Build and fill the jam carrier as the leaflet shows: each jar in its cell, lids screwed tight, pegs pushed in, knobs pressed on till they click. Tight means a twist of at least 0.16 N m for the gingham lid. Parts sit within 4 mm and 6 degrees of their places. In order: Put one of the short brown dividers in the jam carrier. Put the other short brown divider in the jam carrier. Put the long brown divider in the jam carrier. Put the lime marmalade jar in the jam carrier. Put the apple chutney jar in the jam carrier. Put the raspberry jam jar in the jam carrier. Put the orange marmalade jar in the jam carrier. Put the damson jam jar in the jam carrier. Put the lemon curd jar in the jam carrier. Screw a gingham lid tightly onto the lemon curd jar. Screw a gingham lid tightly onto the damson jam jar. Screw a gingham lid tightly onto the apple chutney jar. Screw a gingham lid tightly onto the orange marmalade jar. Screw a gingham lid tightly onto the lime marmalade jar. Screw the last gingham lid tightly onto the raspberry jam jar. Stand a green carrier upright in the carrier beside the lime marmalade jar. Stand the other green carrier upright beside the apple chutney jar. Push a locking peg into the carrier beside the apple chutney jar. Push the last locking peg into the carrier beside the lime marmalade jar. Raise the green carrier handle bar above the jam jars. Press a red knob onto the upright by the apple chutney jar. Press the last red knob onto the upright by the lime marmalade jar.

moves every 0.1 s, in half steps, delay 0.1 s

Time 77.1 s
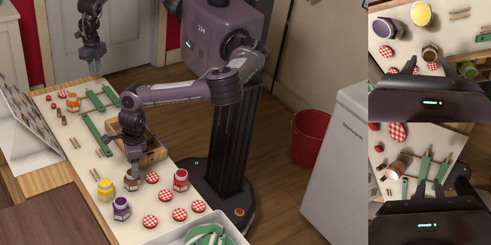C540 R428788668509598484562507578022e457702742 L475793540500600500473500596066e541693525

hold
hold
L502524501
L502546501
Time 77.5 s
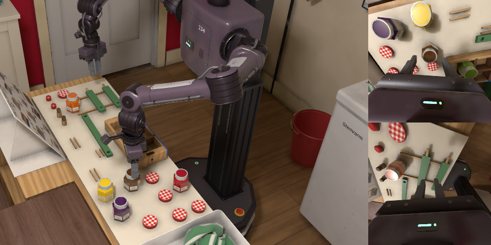C540 R428788668509598484562507578022e457701741 L475793540500600500473500596066e541692526

L502552501
L502544501
L503530499499500502500
L503516499
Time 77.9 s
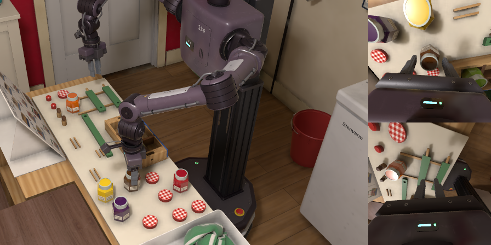C540 R428788668509598484562507578022e457701741 L475804540500600500473500596066e538697526

hold
hold
L502498501500500500460
L502498501500500500460
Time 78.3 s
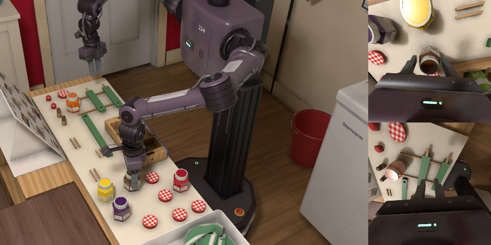C540 R428788668509598484562507578022e457701741 L475806540500600500473500596066e538699526

L503498499500500500460
hold
hold
L502500501500500500460
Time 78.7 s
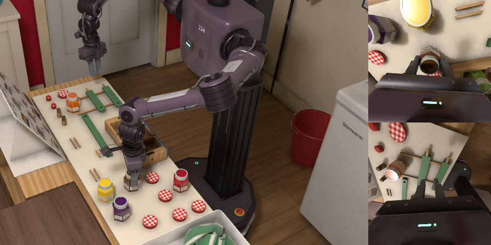C540 R428788668509598484562507578022e457701741 L475806540500600500473500596051e538699526

L502500501500500500490
L502500501500500500490
L502500501500500500490
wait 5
L502476501
L500450507
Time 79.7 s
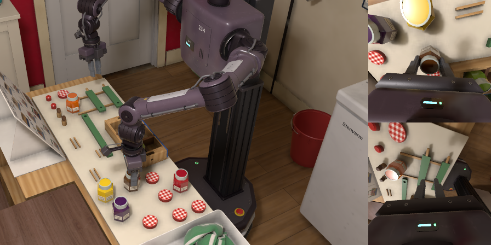C540 R428788668509598484562507578022e457701741 L475806540501600500473500596050e537699526

L495426527499502502500
L489412552500504500500e492456514
L483416578500508500500e474458524
L476432598500510500500e456466534
